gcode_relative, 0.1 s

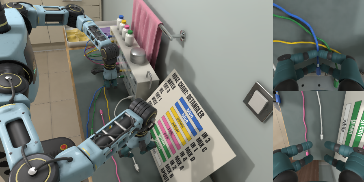R 417 -384 910, 0 0 -100, 100 0 0, 24, tips 19 -20 109, 19 20 109, -19 20 109, -19 -20 109. L 441 57 824, 1 0 -100, 5 100 0, 0, tips 19 5 110, 19 -9 110, -19 -13 109, -19 12 109. Base. Camera 224 -723 1590, 31 65 -69, 93 -34 10

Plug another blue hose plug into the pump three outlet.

T2 G91 G1 X5.1 Y-0.3 Z0.0 A0.1 B0.2 C0.0 S0.0
